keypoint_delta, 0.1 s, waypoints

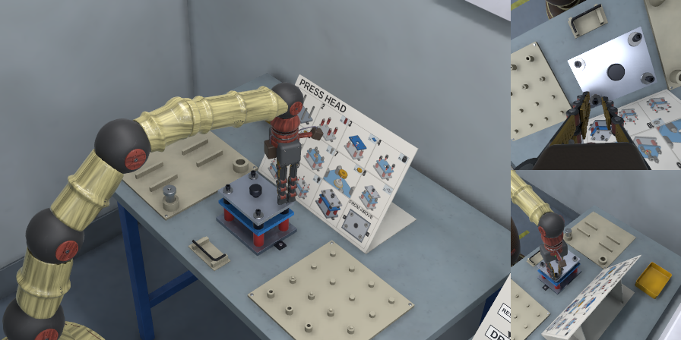R 55 1339 1474, 0 100 -1, -32 1 95, 25. Base. Camera 1470, -1 65 76, 100 1 0

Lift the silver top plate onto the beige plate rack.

R499484500491500477508500523 B500499500
